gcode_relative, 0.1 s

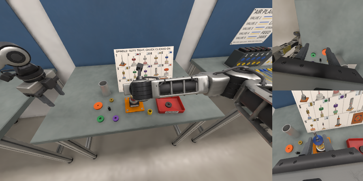R 476 13 172, 75 15 -64, 20 -98 0, 34. L 388 371 181, 0 0 -100, 99 -10 0, 58. Base. Head 0 46. Camera 121 0 509, 70 0 -72, 0 -100 0

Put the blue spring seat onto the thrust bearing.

T1 G91 G1 X0.1 Y0.2 Z-2.1 A0.0 B0.0 C0.0 S21.0
